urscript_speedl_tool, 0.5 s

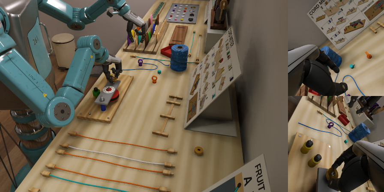R -140 559 902, 0 100 0, 69 0 72, 11, tips 8 28 124, 18 65 125, 7 44 70. L -38 468 1101, 0 100 0, -99 0 12, 17, tips 15 -25 124, 15 -69 126, 7 -44 74. Base. Camera 643, -1 59 81, 100 1 0

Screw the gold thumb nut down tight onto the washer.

speedl(in_tool([0.000, 0.000, 0.000, 0.00, 0.00, 0.00]), a=5) # right
rq_move(207) # right
set_thumb([-0.023, -0.032, 0.006]) # right
set_index([0.012, 0.032, 0.006]) # right
set_middle([0.000, 0.000, 0.000]) # right
speedl(in_tool([0.000, 0.000, 0.000, 0.00, 0.00, 0.00]), a=5) # left
rq_move(212) # left
set_thumb([0.000, 0.000, 0.000]) # left
set_index([0.000, 0.000, 0.000]) # left
set_middle([0.000, 0.000, 0.000]) # left
set_base([0.000, 0.000, 0.000])
